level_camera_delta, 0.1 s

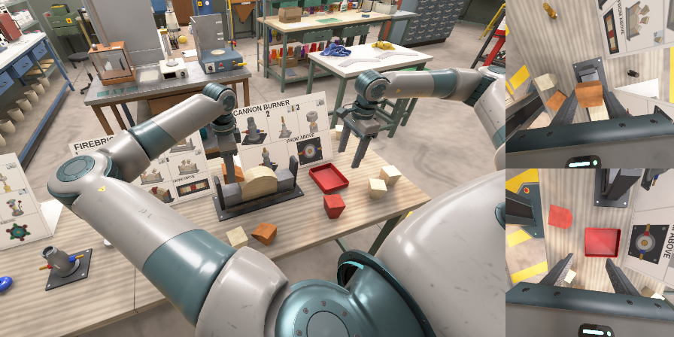R 321 537 635, -1 100 0, -24 0 97, 80. L -95 522 553, 0 100 0, -24 0 97, 56. Base. Camera 693, -3 68 74, 100 4 0

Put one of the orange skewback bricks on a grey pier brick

R571519508500503499500 L494525504500489500490 B500500500
